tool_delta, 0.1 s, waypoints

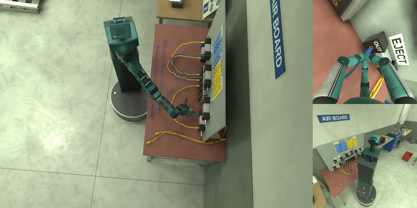R 368 2038 573, 82 57 -4, 24 -41 -88, 0, tips 0 -10 153, 5 3 152, -9 5 154. Base. Camera 2122, 3 95 30, 100 -3 0

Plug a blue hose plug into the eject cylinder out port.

R502502504500500500499t500508496i493497496m510494494 B500500500
